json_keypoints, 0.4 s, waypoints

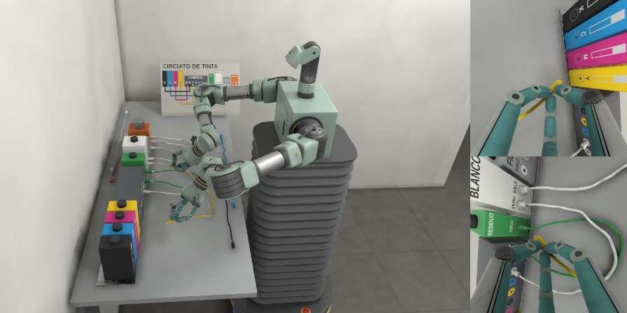R 524 -99 94, 57 -30 -77, -68 35 -64, 10, tips 0 -21 147, 9 -1 145, -8 -3 144. L 524 229 93, 57 29 -77, 69 35 64, 8, tips 0 20 147, 9 -1 144, -7 0 143. Base. Camera 473 1418 1181, -11 -82 -56, -99 10 4
{"right": {"points": [455.4, -63.1, 186.0, 533.7, -103.9, 103.4, 513.4, -93.6, 84.4], "thumb": [0.0, -21.4, 147.1], "index": [8.7, -1.4, 145.2], "middle": [-7.7, -2.7, 143.6]}, "left": {"points": [455.9, 194.5, 185.1, 533.8, 234.0, 101.6, 514.3, 224.1, 83.6], "thumb": [0.0, 20.0, 146.7], "index": [9.4, -0.8, 143.9], "middle": [-7.0, 0.2, 142.8]}, "base": [0.0, 0.0, 0.000]}

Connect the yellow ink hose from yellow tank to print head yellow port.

{"right": {"points": [507.2, 56.2, 160.2, 593.8, 46.9, 76.5, 573.0, 49.2, 59.2], "thumb": [-1.0, -21.0, 147.0], "index": [-5.3, -4.4, 138.0], "middle": [5.2, -4.2, 136.6]}, "left": {"points": [507.1, 229.5, 159.4, 593.1, 237.8, 75.2, 573.9, 235.8, 59.1], "thumb": [0.0, 19.6, 146.2], "index": [-2.2, -1.4, 138.5], "middle": [8.2, 5.0, 132.9]}}
